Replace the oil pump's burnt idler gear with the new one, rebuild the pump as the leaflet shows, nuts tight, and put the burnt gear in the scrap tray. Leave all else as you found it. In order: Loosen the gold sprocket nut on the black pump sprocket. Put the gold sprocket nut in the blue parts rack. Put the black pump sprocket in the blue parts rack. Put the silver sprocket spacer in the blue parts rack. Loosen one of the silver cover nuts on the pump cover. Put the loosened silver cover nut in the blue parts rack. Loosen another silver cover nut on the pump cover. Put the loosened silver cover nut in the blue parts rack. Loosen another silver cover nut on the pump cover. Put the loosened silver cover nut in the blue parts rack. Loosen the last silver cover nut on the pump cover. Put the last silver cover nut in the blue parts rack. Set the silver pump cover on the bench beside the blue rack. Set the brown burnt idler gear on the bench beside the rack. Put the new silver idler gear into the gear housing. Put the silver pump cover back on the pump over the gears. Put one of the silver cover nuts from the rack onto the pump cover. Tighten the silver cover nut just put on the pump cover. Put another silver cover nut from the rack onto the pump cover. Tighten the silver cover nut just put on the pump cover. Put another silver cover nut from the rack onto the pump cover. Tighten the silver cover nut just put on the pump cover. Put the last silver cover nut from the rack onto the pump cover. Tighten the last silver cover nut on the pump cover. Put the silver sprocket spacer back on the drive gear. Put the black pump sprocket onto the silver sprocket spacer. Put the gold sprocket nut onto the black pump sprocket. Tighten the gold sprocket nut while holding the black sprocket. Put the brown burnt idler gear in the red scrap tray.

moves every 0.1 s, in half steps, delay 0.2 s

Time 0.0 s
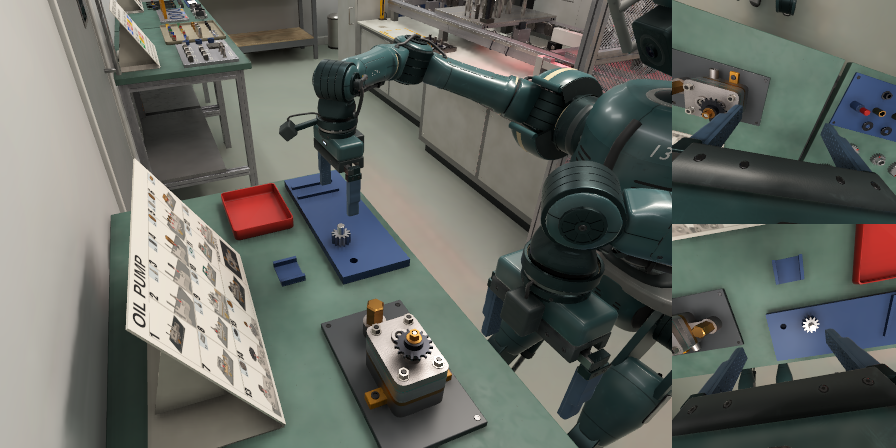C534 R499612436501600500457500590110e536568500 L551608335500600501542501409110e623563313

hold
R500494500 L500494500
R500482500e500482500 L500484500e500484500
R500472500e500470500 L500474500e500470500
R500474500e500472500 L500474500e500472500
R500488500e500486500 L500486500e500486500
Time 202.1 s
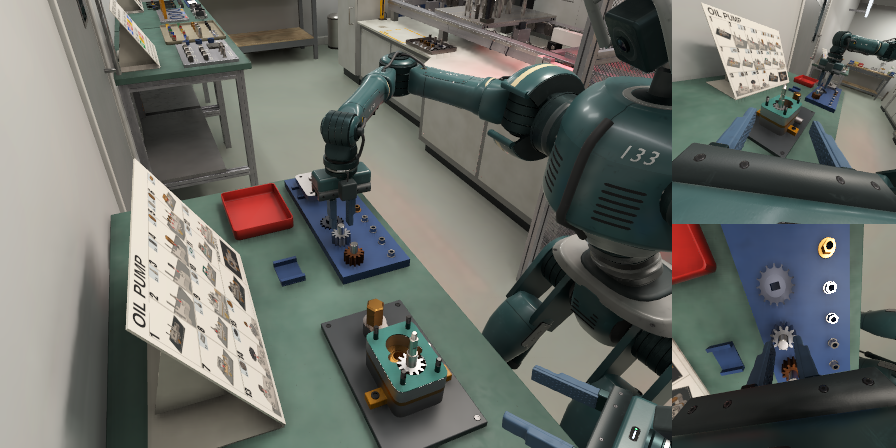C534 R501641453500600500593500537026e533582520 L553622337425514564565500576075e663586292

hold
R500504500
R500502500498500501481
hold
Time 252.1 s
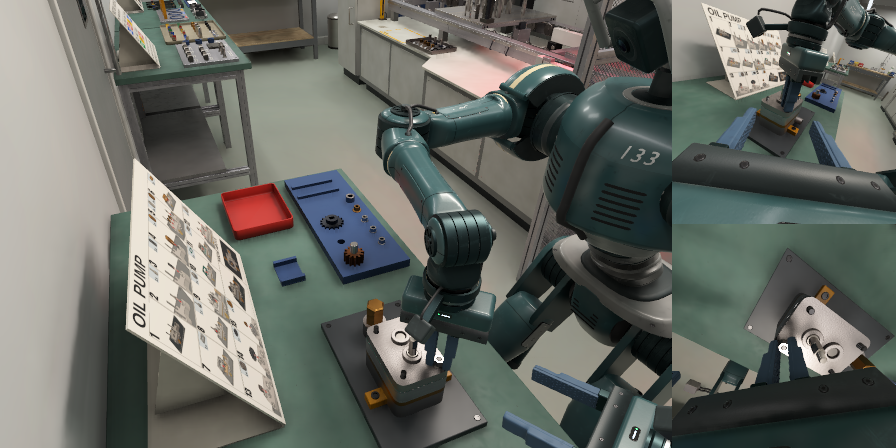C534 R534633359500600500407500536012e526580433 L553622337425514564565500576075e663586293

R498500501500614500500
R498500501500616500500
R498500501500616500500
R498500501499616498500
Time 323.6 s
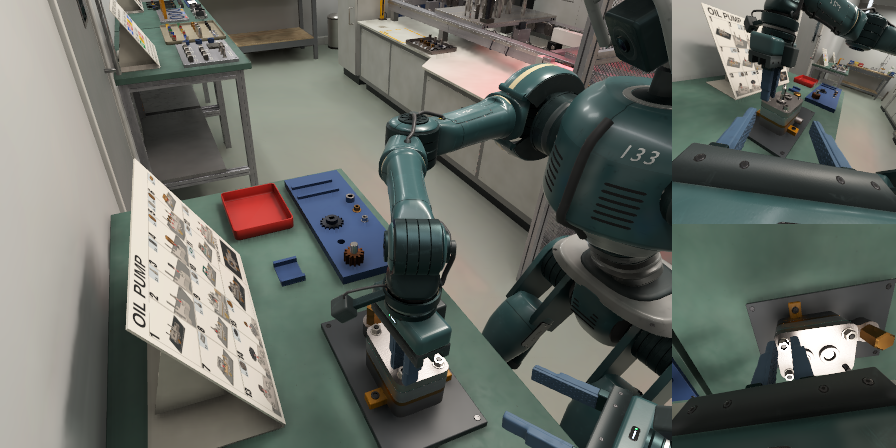C534 R521632353500600500446500584019e529581427 L553622337425514564565500576075e663586292

R500500500500470500487
R500500500500490500500
hold
R500500500500500500500
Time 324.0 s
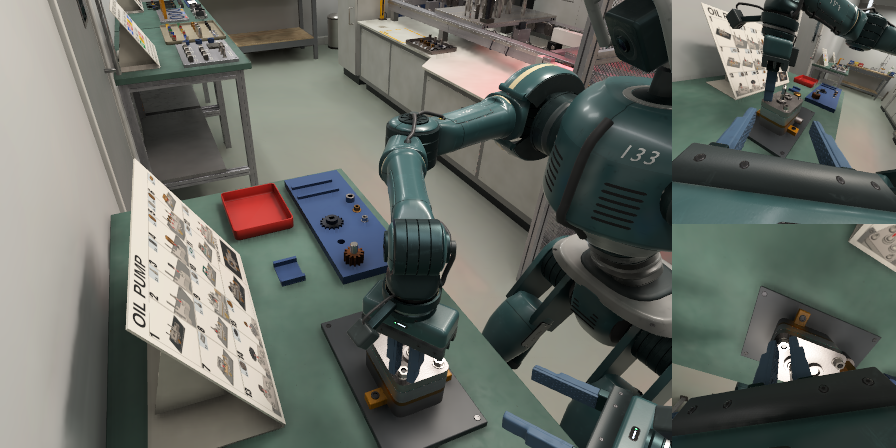C534 R521632353500600500415500553013e529581427 L553622337425514564565500576075e663586292

R500500500500508500500
R500500500500550500500
R500500500500594500500
R500500500500612500500
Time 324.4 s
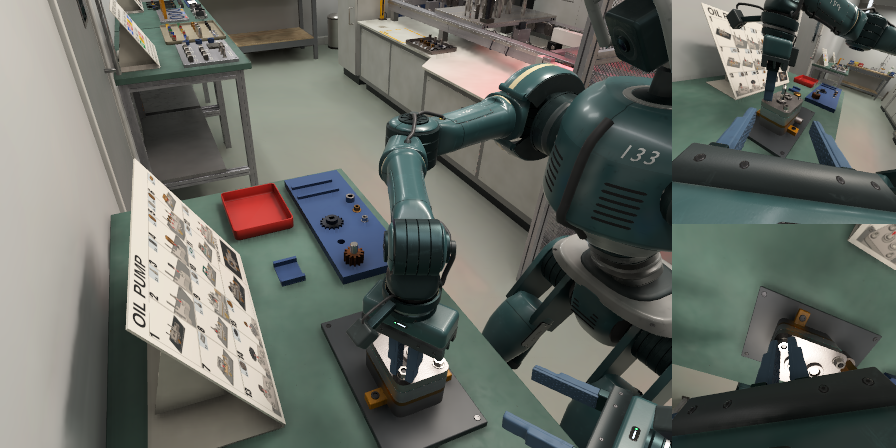C534 R521632353500600500420500559012e529581427 L553622337425514564565500576075e663586292

R500500500500616500500
R500500500500614500500
R500502500501616497500
R500502500501616497500e501508497
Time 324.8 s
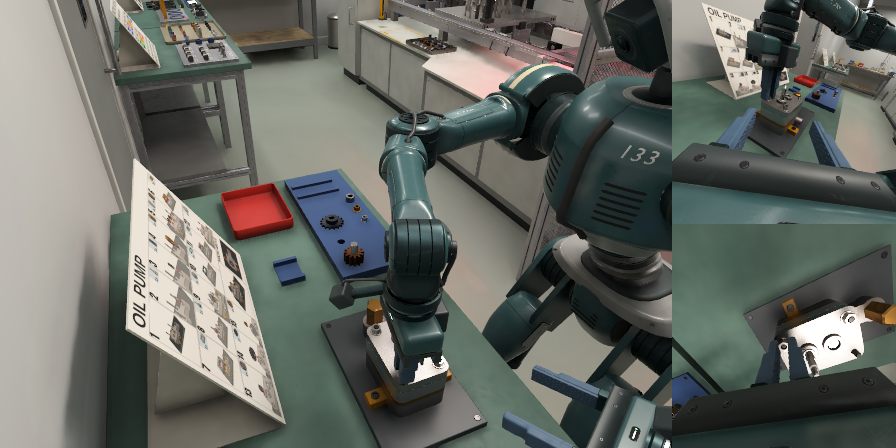C534 R521632353500600500492500600012e529581427 L553622337425514564565500576075e663586292

R500502500500616500500
R498500501500616500500
R498502501500616500500
R498502501502618499500
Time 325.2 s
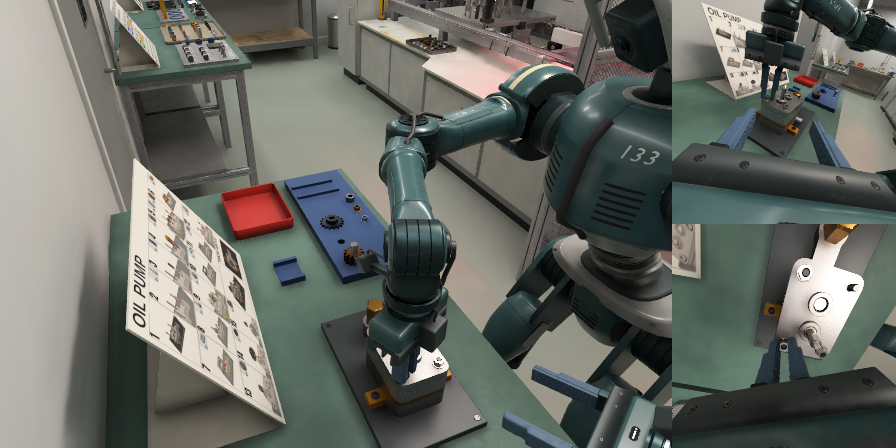C534 R521632353500600500572500569012e529582427 L553622337425514564565500576075e663586292

R500502500502616499500
R500500500500616500500
R500500500500616500500
R501500502502616499500
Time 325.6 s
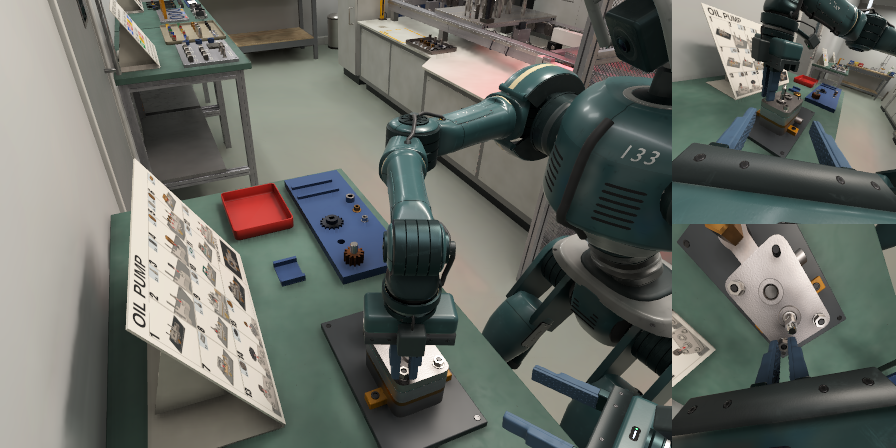C534 R521632353500600500597500476012e529582427 L553622337425514564565500576075e663586292

R501500502502616499500
R500500500502616499500
R500500500502616499500
R500500500500616500500
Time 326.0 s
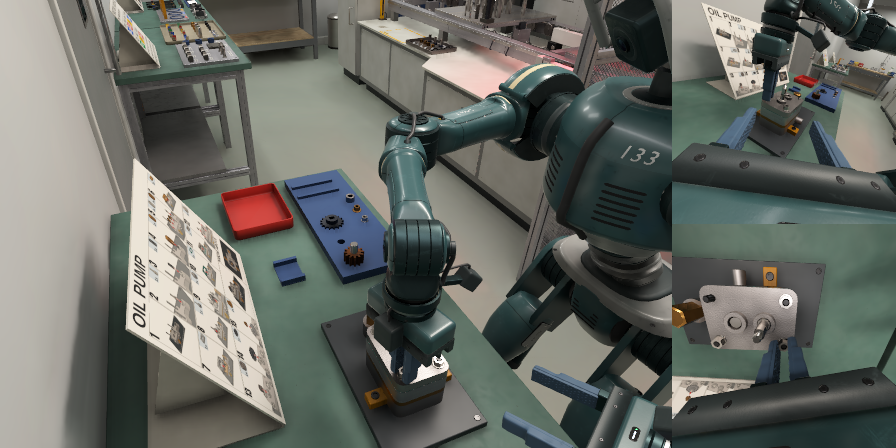C534 R521632353500600500552500415012e529581427 L553622337425514564565500576075e663586292

R500500500500616500500
R500500500502616499500
R500500500502614499500
R500500500500604500500
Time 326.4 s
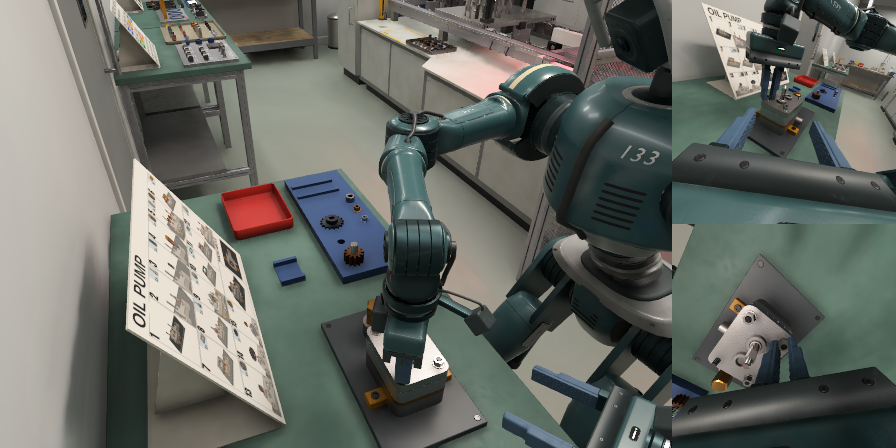C534 R521632353500600500466500406012e529581427 L553622337425514564565500576075e663586292

R500500500500582500510
R500500500500548500507
hold
R500500500500502500500
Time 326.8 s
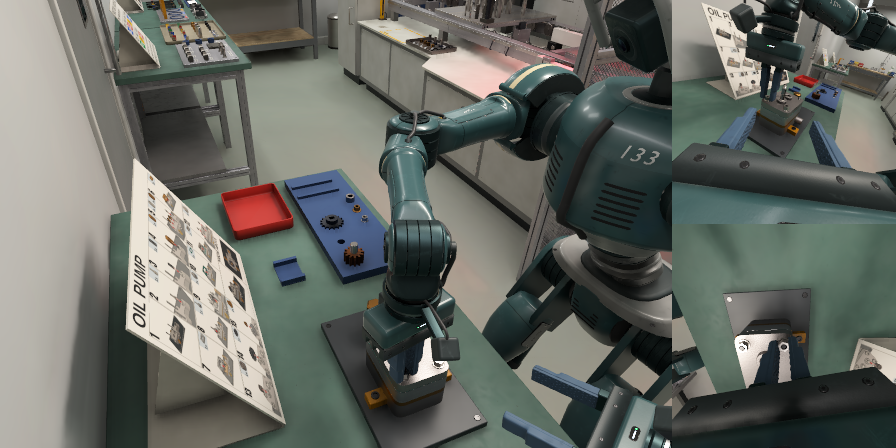C534 R521632353500600500413500450019e529581427 L553622337425514564565500576075e663586292

hold
hold
R500500500500452500500
R500500500500404500500
R500500500500390500500
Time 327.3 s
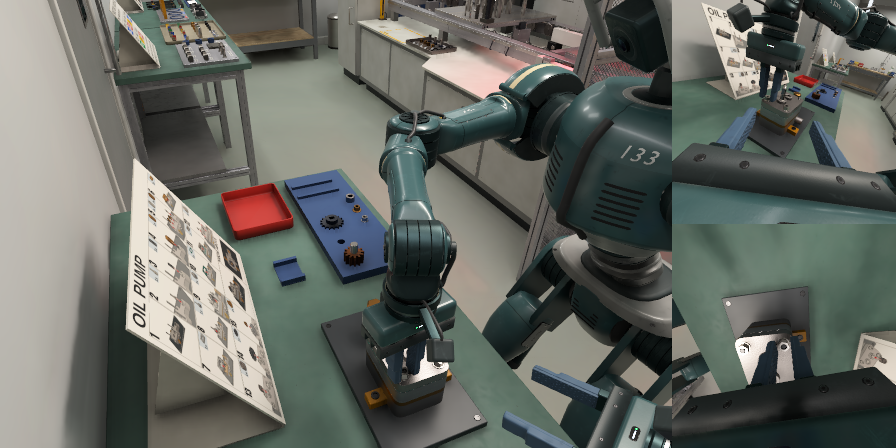C534 R521632353500600500414500448019e529581427 L553622337425514564565500576075e663586292

R500502500500388500500
R500502500500386500500
R500500500498386501500
R500500500498388501500
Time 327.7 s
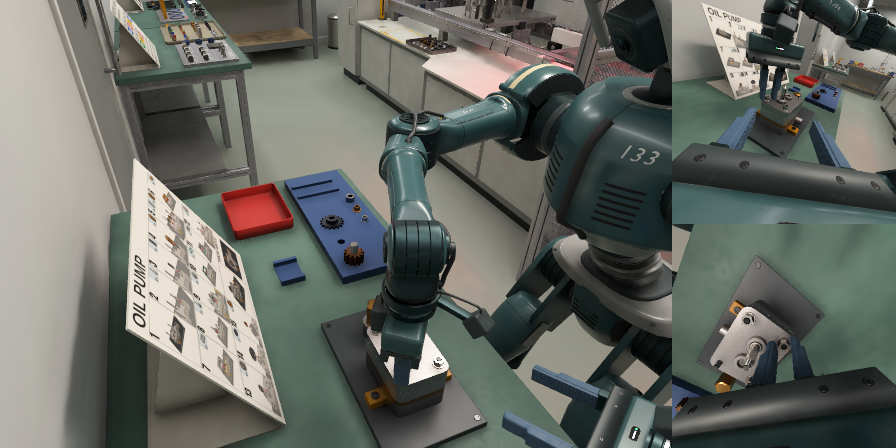C534 R520632353500600500482500402019e529581427 L553622337425514564565500576075e663586292

R500500500500390500500
R500500500500388500500
R500500500500388500500
R500500500498388501500
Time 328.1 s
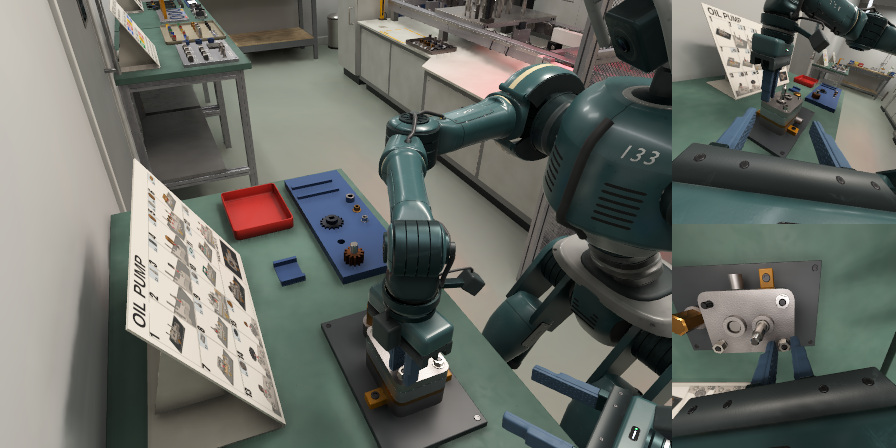C534 R520632353500600500563500423019e529581427 L553622337425514564565500576075e663586292

R500500500498388501500
R500500500500388500500
R500500500500388500500
R500500500498386501500
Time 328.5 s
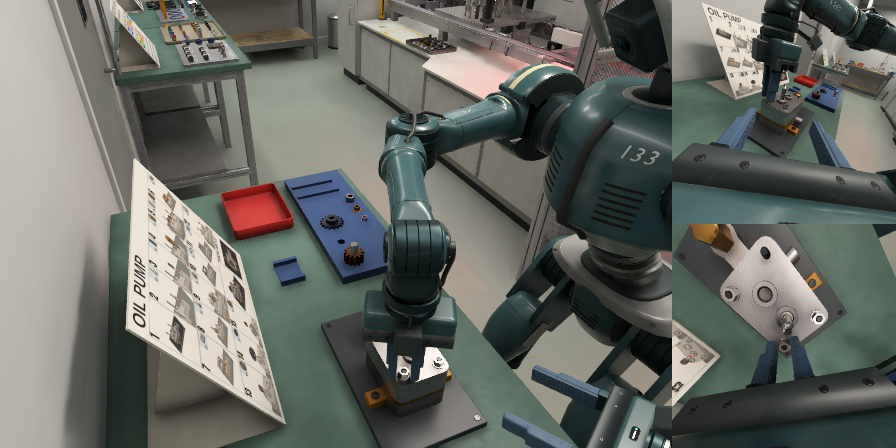C534 R521632353500600500600500498019e529581428 L553622337425514564565500576075e663586292

R500500500498388501500
R500500500500388500500
R500500500500388500500
R500500500500388500500
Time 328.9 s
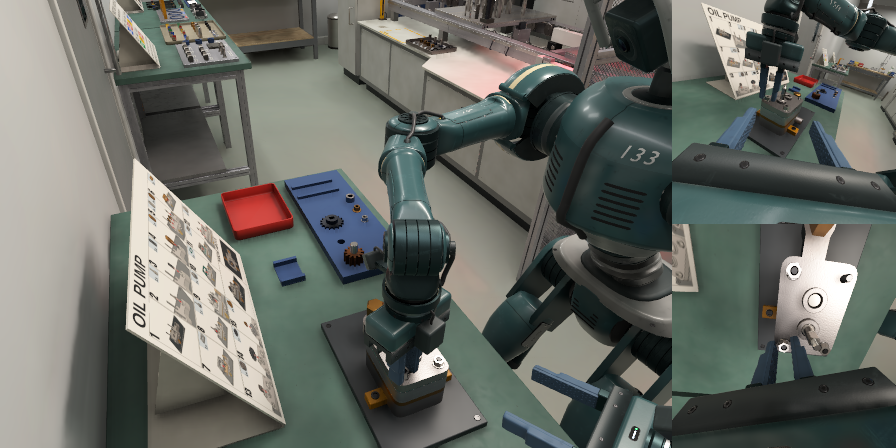C534 R521632353500600500566500575019e529581428 L553622337425514564565500576075e663586292

R500500500498388501500
R500500500498388501500
R500500500501388502500
R500500500501388502500
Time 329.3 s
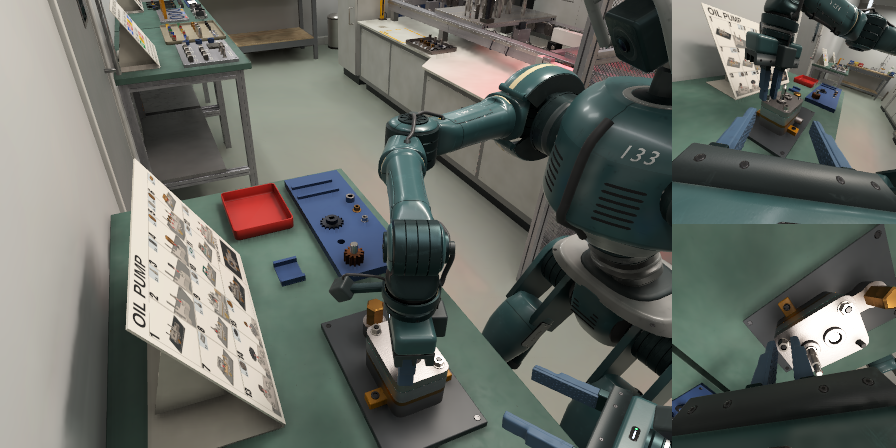C534 R521632353500600499486501599019e529581428 L553622337425514564565500576075e663586292

R500500500500396500500
R500500500500430500500
R500500500500470500487
R500500500500490500500
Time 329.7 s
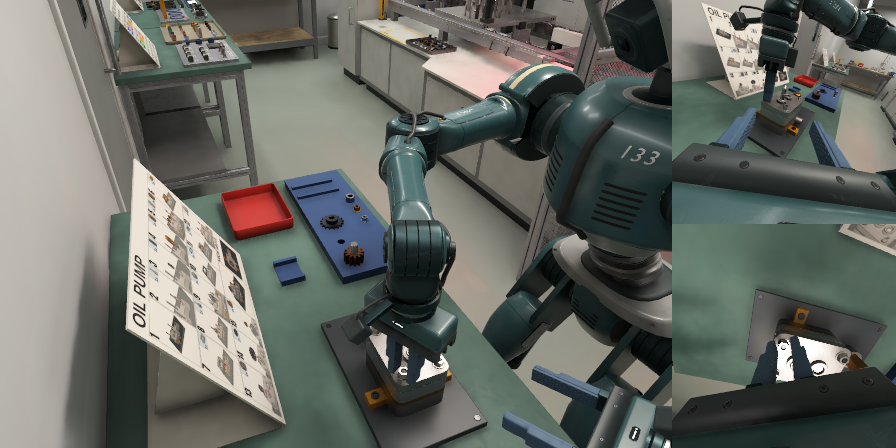C534 R521632353500600500420500559019e529581427 L553622337425514564565500576075e663586292

hold
hold
R500500500500508500500
R500500500500550500500
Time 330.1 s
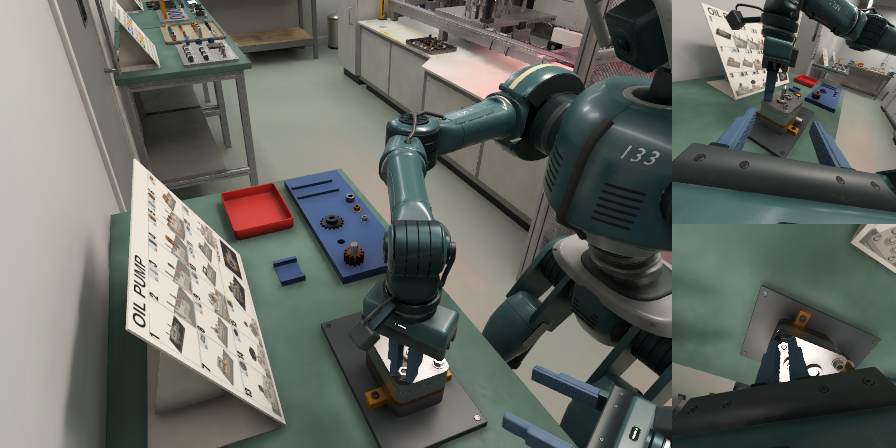C534 R521632353500600500415500553012e529581427 L553622337425514564565500576075e663586292

R500500500500594500500
R500500500500612500500
R500500500500616500500e499506503
R500500500500618500500
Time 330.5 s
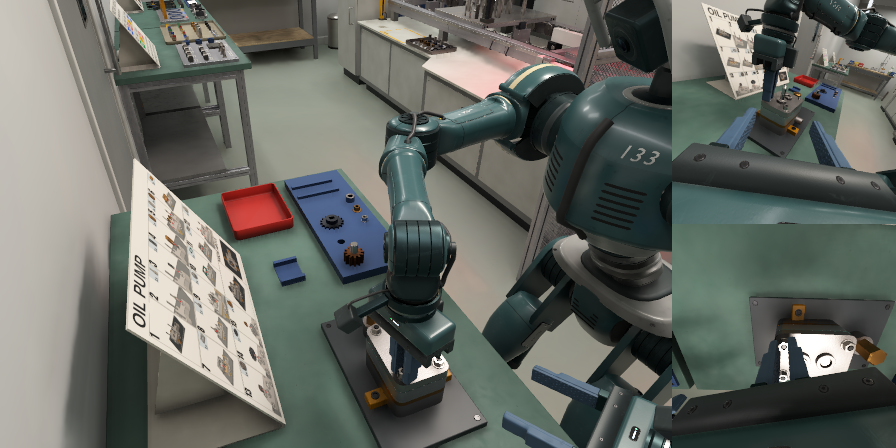C534 R521632353500600500449500586012e529581427 L553622337425514564565500576075e663586292

R498500501501616497500
R498500501501616497500
R498500501500614500500
R500500500501616502500
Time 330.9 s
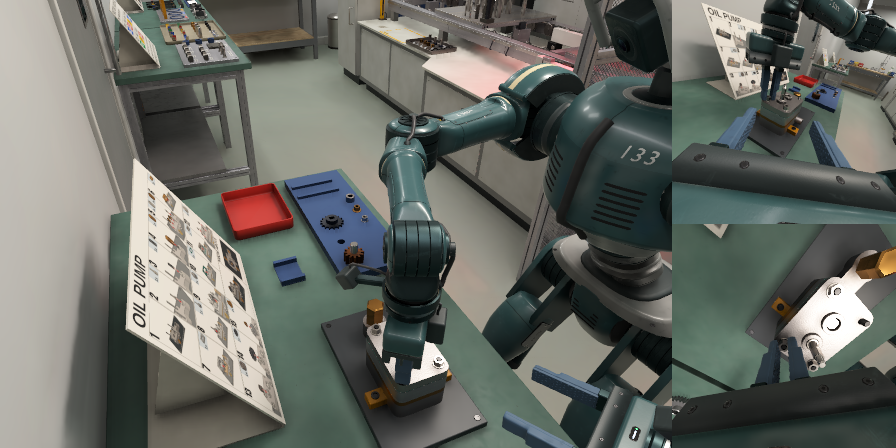C534 R521632353501600500535500593012e529582427 L553622337425514564565500576075e663586292

R500500500502618499500
R500500500502616499500
R500500500500616500500
R500500500500616500500
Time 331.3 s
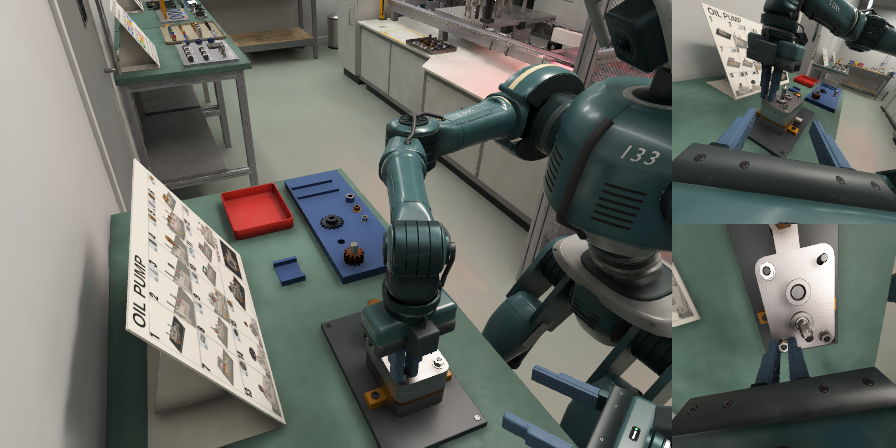C534 R521632353500600500595500531012e529582427 L553622337425514564565500576075e663586292

R501500502502616499500
R501500502502616499500
R501500502502616499500
R500500500500616500500
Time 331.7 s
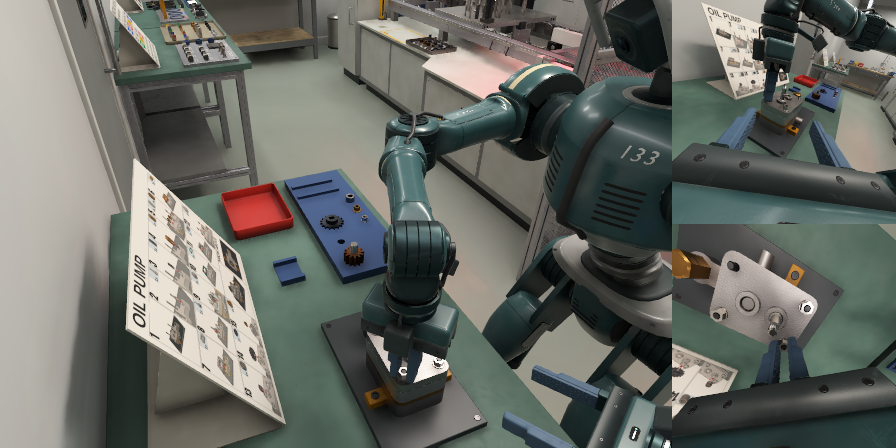C534 R521632353500600500584500445012e529582427 L553622337425514564565500576075e663586292

R500500500502616499500
R500500500502618499500
R500500500500616500500
R500500500500616500500
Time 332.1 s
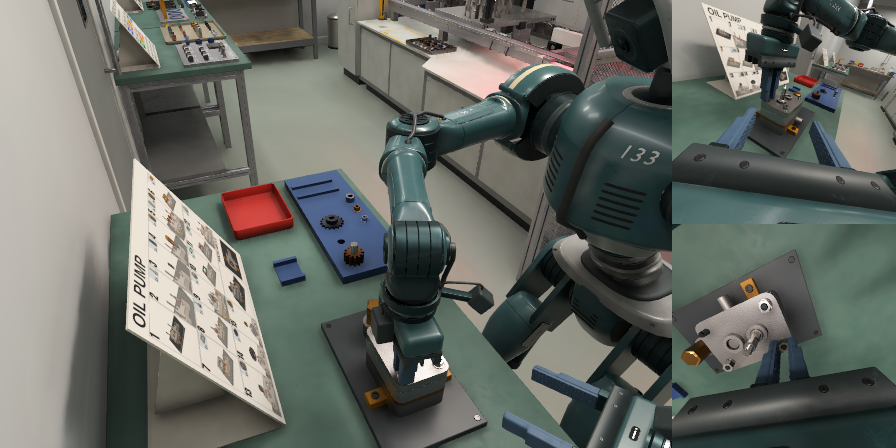C534 R521632353500600500499500400012e529581427 L553622337425514564565500576075e663586292

R500500500500614500500
R500500500500602500500
R500500500499584498510
R500500500499550498507
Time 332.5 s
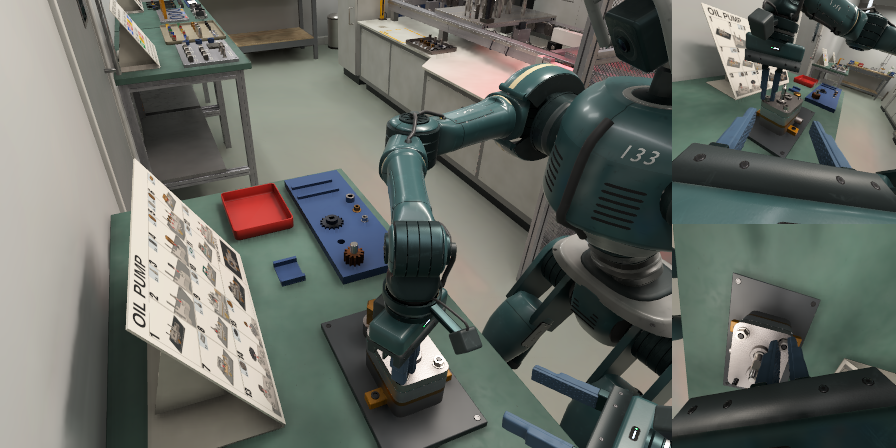C534 R521633353500600500430500428012e529581427 L553622337425514564565500576075e663586292

hold
hold
hold
hold
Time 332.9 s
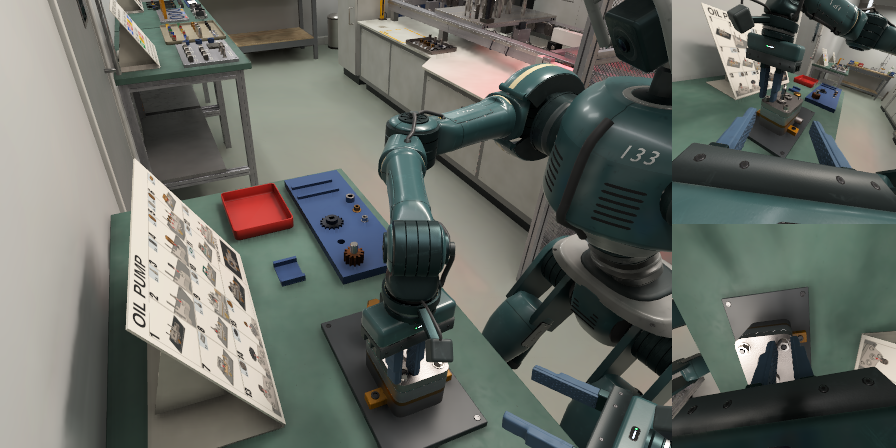C534 R521633353500600500412500453019e529581428 L553622337425514564565500576075e663586292

R500500500500452500500
R500500500501404502500
R500500500501390502500
R500500500500388500500
R500500500498386501500
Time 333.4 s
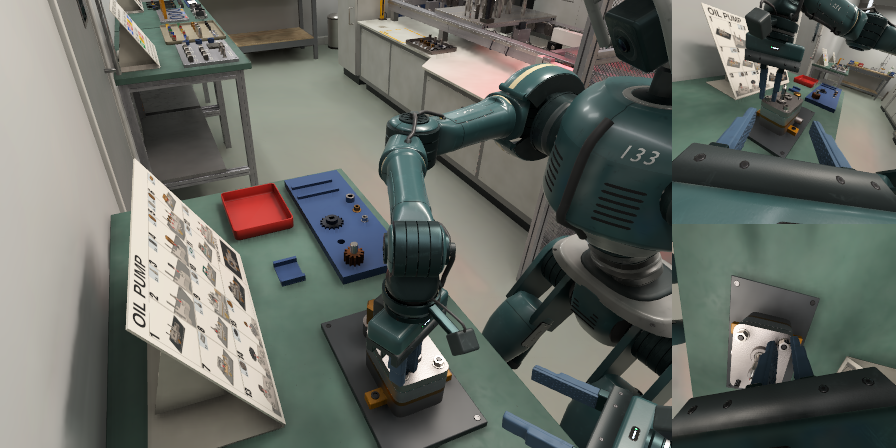C534 R521633353500600500442500418019e529581427 L553622337425514564565500576075e663586292

R500500500498388501500
R500500500500388500500
R500500500500388500500
R500500500500386500500
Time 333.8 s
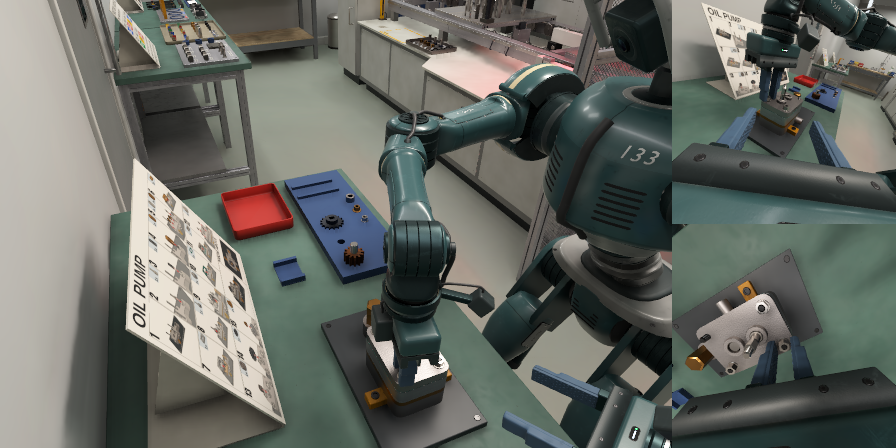C534 R520633353500600500525500403019e529581428 L553622337425514564565500576075e663586292

R500500500498388501500
R500500500498388501500
R500500500500388500500
R500500500500388500500
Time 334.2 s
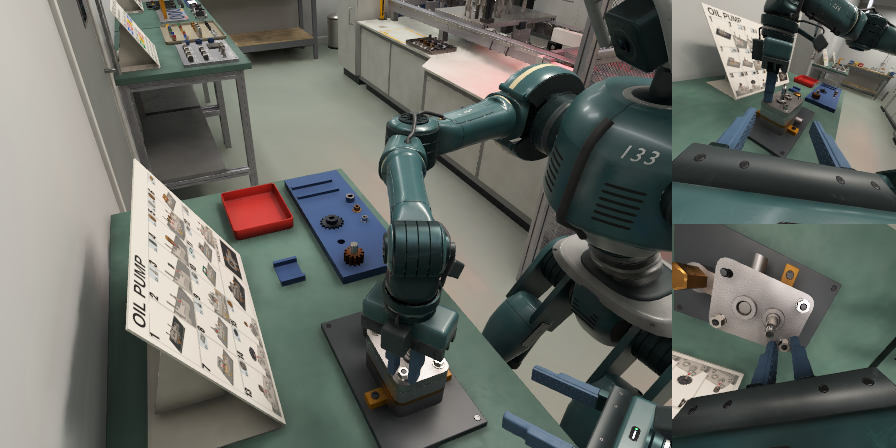C534 R521633353500600500590500456019e529581427 L553622337425514564565500576075e663586292

R500500500498388501500
R500500500498388501500
R500500500500388500500
R500500500500388500500
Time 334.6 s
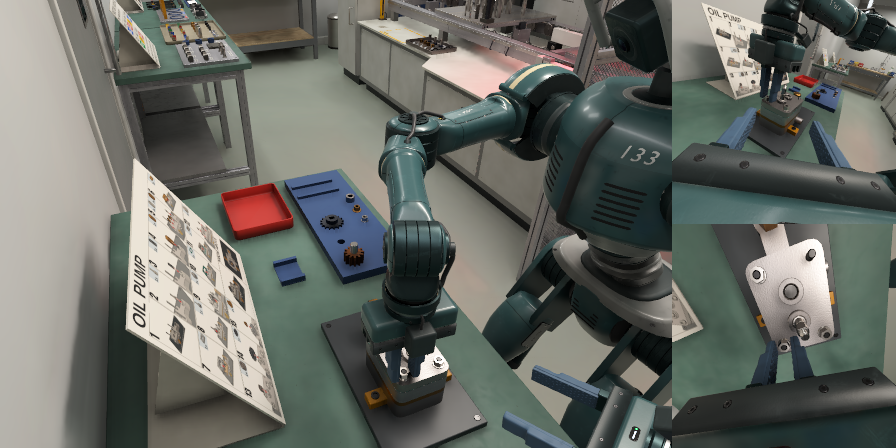C534 R521633353500600500592500540019e529581428 L553622337425514564565500576075e663586292

R500500500498388501500
R500500500498386501500
R500500500501388502500
R500500500501388502500
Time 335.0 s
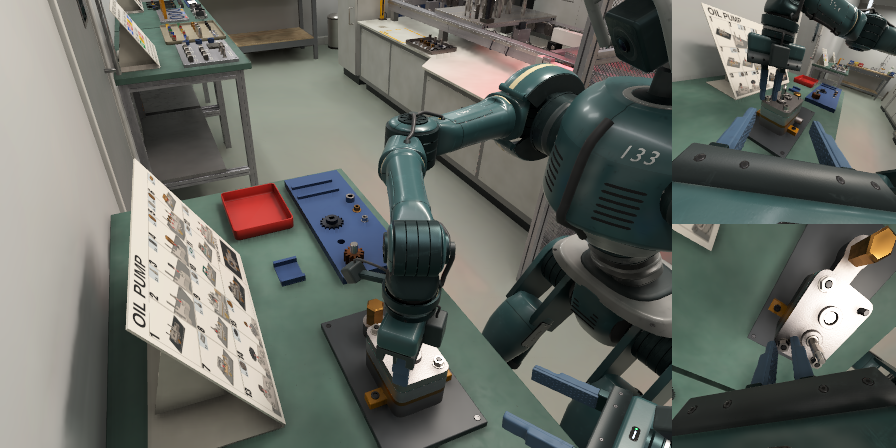C534 R521633353500600499529500596019e529581428 L553622337425514564565500576075e663586292

R500500500500388500500
R500500500500388500500
R500500500500394500500
R500500500500430500500
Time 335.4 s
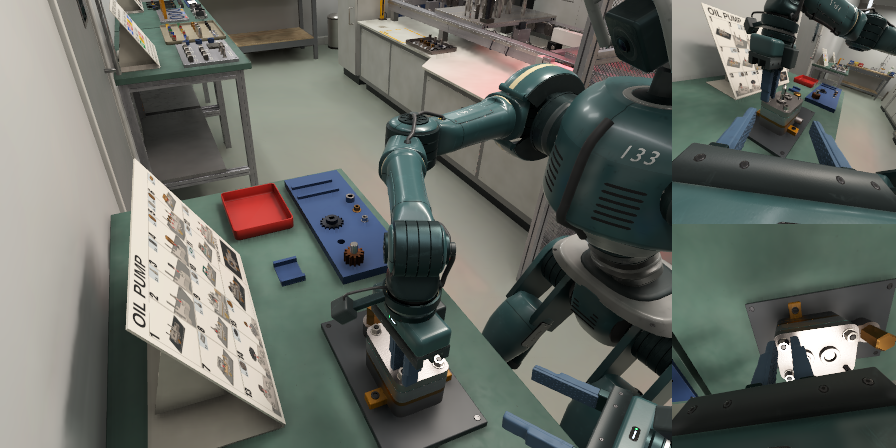C534 R521633353500600500447500584019e529581427 L553622337425514564565500576075e663586292

R500500500500468500487
hold
R500500500500498500500
hold
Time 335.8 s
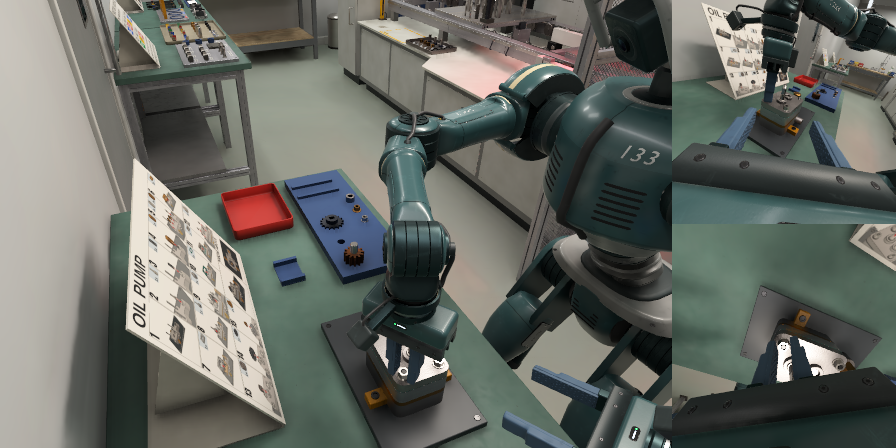C534 R521633353500600500415500553014e529581427 L553622337425514564565500576075e663586292

hold
hold
R500500500500550500500
R500500500500600500500
R500500500500614500500e499506503
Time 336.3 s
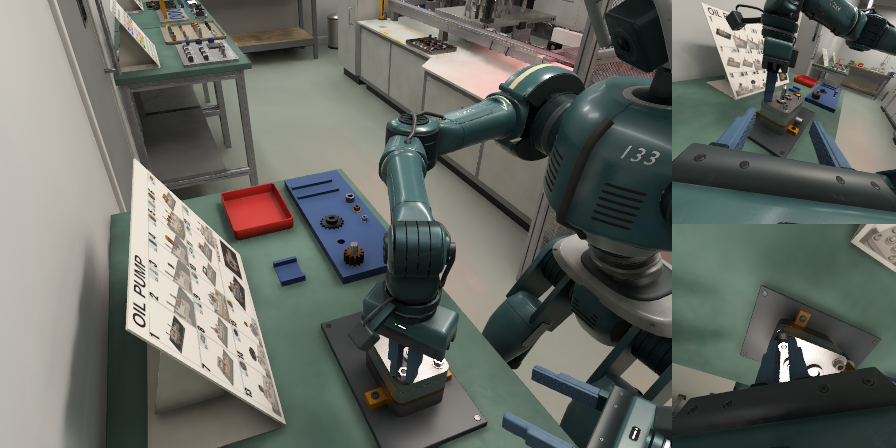C534 R521633353500600500418500557012e529581427 L553622337425514564565500576075e663586292

R498500501500614500500
R498500501500616500500
R498500501502616499500
R498500501501616497500
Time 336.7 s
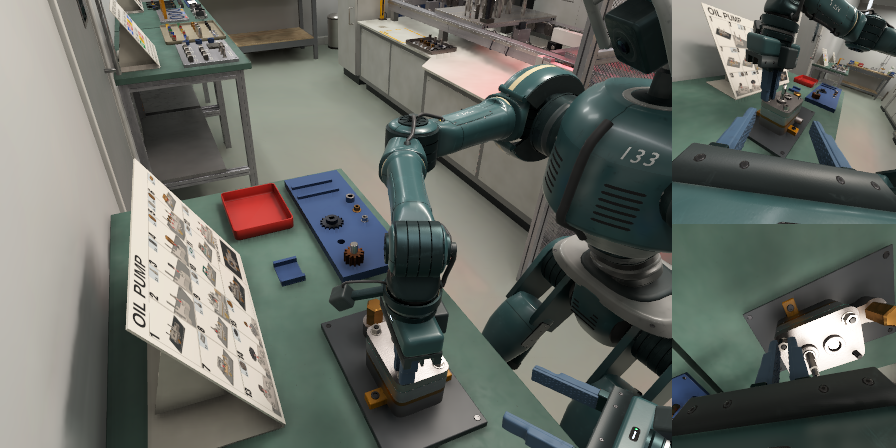C534 R521633353500600500491500600012e529582427 L553622337425514564565500576075e664586293

R498500501500618500500
R498500501500616500500
R498500501500616500500
R498500501502616499500
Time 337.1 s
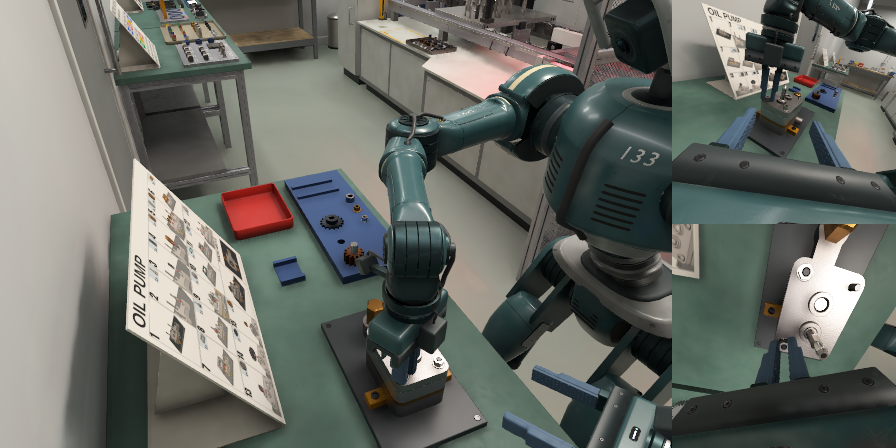C534 R521633353500600500573500569012e529582427 L553622337425514564565500576075e664586293

R499500503502616499500
R499500503502616499500
R501500502502616499500
R501500502502616499500
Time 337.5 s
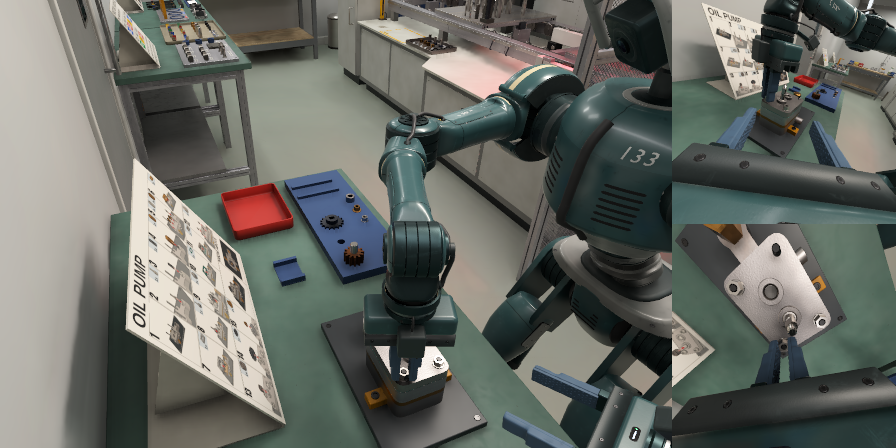C534 R521633353500600500599500487012e529582427 L553622337425514564565500576075e664586293

R501500502502616499500
R501500502502616499500
R501500502502616499500
R501500502502616499500
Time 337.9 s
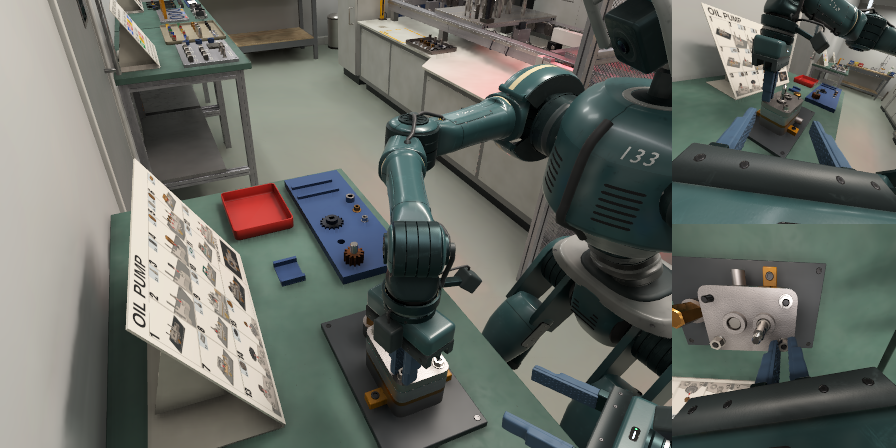C534 R521633353500600500552500414012e529581428 L553622337425514564565500576075e663586293

R501500502502616499500
R500500500502616499500
R500500500502614499500
R500500500500594500500
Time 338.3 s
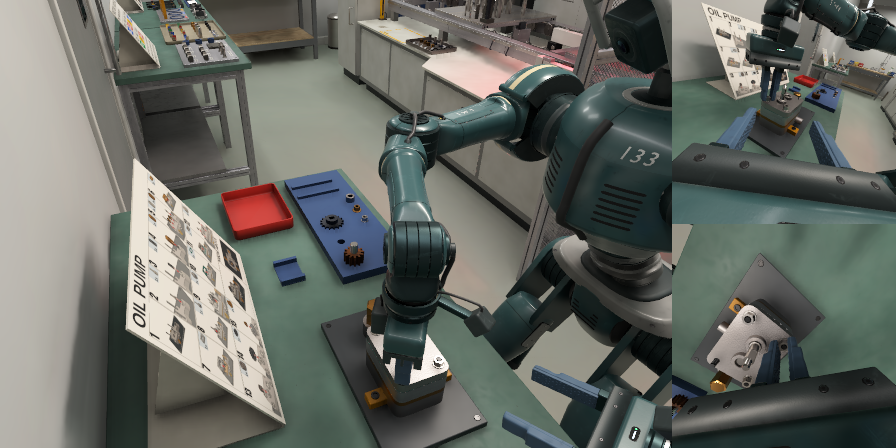C534 R521633353500600500455500411012e529581427 L553622337425514564565500576075e663586293

R500500500500570500500
R500500500500540500500
R500500500500514500500
hold
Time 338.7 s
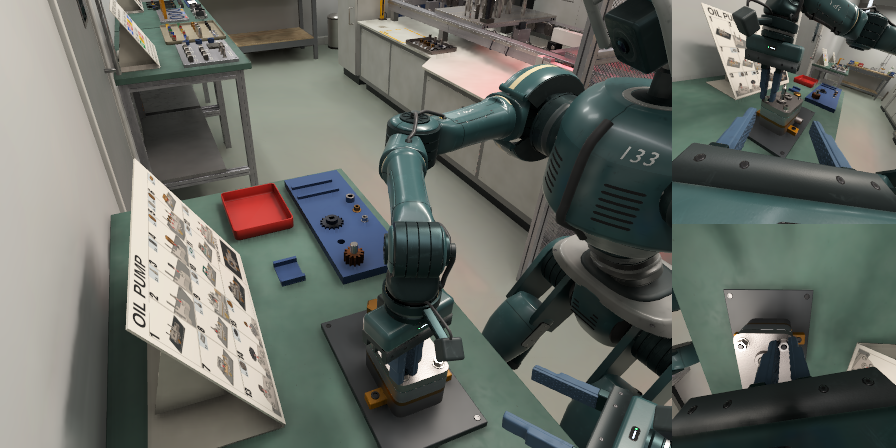C534 R521633353500600500417500444014e529581427 L553622337425514564565500576075e663586293

hold
R500500500500502500510
R500500500500502500506
hold
hold
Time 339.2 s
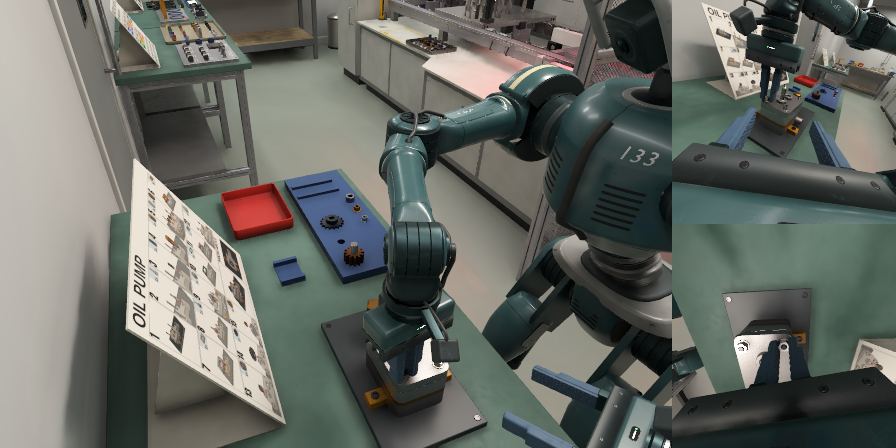C534 R521633353500600500415500447020e529581427 L553622337425514564565500576075e663586293

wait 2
R500474500
R500448500
R501434502499498498500
R500434509499494498500
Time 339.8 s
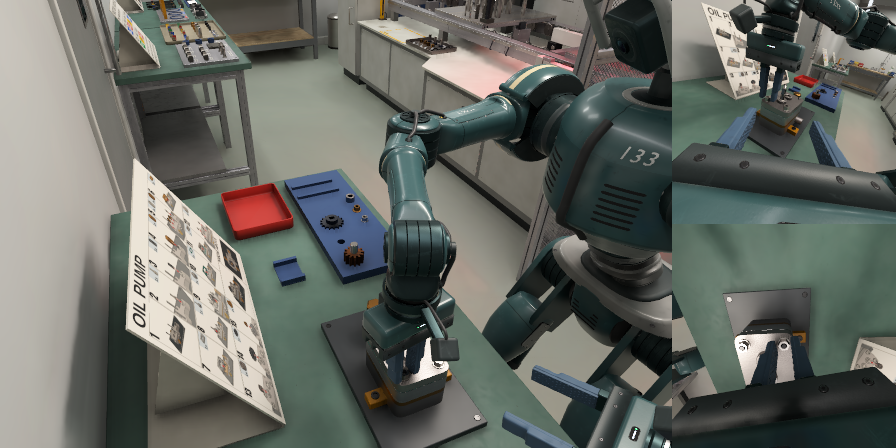C534 R520631353500600500415500447020e529579427 L553622337425514564565500576075e664586293

R496446539500476500500
R494462572500454500500e460490572
R491474603498436501500e448502604
R491486624501422502500
